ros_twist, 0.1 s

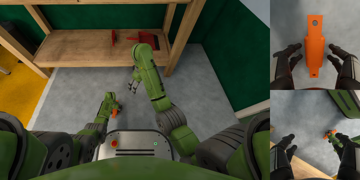R 472 -29 414, 0 0 -100, -71 71 0, 113, tips 19 -64 147, 18 64 147, -18 64 147, -18 -64 147. L 446 183 28, 0 0 -100, 12 99 0, 74, tips 19 45 147, 18 -45 147, -18 -45 147, -18 45 147. Base. Head 0 60. Camera 99 0 994, 50 0 -87, 0 -100 0

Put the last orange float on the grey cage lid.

right_twist: {linear: {x: 0.000, y: 0.000, z: 0.000}, angular: {x: 0.00, y: 0.00, z: 0.00}}
right_gripper: {position: 0.113}
right_thumb: {thumb_x: 0.000, thumb_y: 0.000, thumb_z: 0.000}
right_index: {index_x: 0.000, index_y: 0.000, index_z: 0.000}
right_middle: {middle_x: 0.000, middle_y: 0.000, middle_z: 0.000}
right_ring: {ring_x: 0.000, ring_y: 0.000, ring_z: 0.000}
left_twist: {linear: {x: 0.000, y: 0.000, z: 0.000}, angular: {x: 0.00, y: 0.00, z: 0.00}}
left_gripper: {position: 0.063}
left_thumb: {thumb_x: 0.000, thumb_y: -0.050, thumb_z: 0.000}
left_index: {index_x: 0.000, index_y: 0.060, index_z: 0.000}
left_middle: {middle_x: 0.000, middle_y: 0.060, middle_z: 0.000}
left_ring: {ring_x: 0.000, ring_y: -0.050, ring_z: 0.000}
cmd_vel: {linear: {x: 0.000, y: 0.000}, angular: {z: 0.00}}
head: {pan: 0.00, tilt: 0.00}
